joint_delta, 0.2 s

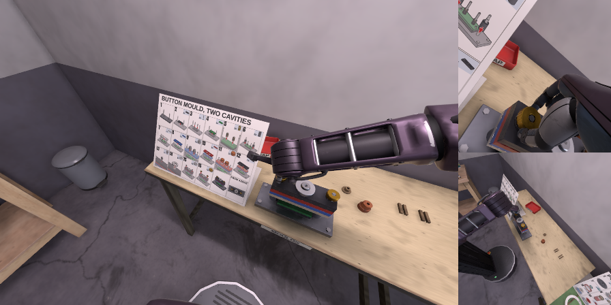R joints 114 12 -121 118 -116 73 -58, 461 17 150, 1 0 -100, 99 -16 1, 15, tips 13 20 104, 13 58 105, 5 38 53, -9 35 47, -18 35 43. Torso joints 680. Base. Camera 124 33 562, 63 30 -72, 43 -90 0

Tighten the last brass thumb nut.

R526438476457591527609485t501513497i502485496m500500500r500500500l500499501 B500500500
